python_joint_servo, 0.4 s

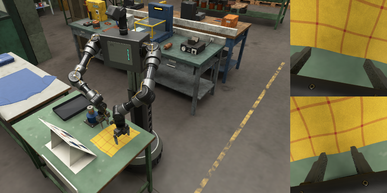R joints 65 1 -113 78 -62 -20 92, 424 -31 67, 0 0 -100, 96 -27 0, 50. L joints 68 19 -113 79 -57 -15 44, 483 180 66, 0 0 -100, -96 26 0, 110. Torso joints 945. Base. Camera 1362 889 1289, -70 -39 -60, -46 89 -4
right.servo_j([1.136, 0.022, -1.964, 1.359, -1.086, -0.343, 1.608])
right.gripper.move(0.050)
left.servo_j([1.184, 0.337, -1.969, 1.383, -0.988, -0.269, 0.776])
left.gripper.move(0.110)
torso.move(0.945)
base.move(0.000, 0.000, 0.000)

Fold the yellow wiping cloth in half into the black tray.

right.servo_j([1.090, -0.005, -2.027, 1.259, -0.999, -0.324, 1.529])
left.servo_j([1.119, 0.314, -1.984, 1.305, -0.925, -0.288, 0.743])
left.gripper.move(0.070)
